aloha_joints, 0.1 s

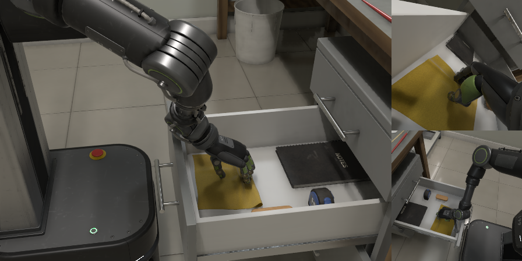R joints 71 34 45 100 6 57 -54, 409 -86 20, 3 -2 -100, 100 -8 3, 37, tips 17 26 113, 25 79 114, 6 80 114, -11 79 112, -28 80 98. Torso joints 468. Camera 210 -893 752, 11 80 -59, 99 -14 -1
[1.244, 0.592, 0.777, 1.740, 0.098, 1.003, -0.944, 0.44, 0.017, 0.026, 0.113, 0.025, 0.079, 0.114, 0.006, 0.080, 0.114, -0.011, 0.079, 0.112, -0.028, 0.080, 0.098, 0.468]

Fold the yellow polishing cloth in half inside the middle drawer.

[1.240, 0.590, 0.776, 1.735, 0.094, 1.002, -0.940, 0.49, 0.017, 0.024, 0.113, 0.025, 0.082, 0.114, 0.006, 0.079, 0.114, -0.011, 0.079, 0.112, -0.028, 0.080, 0.098, 0.468]
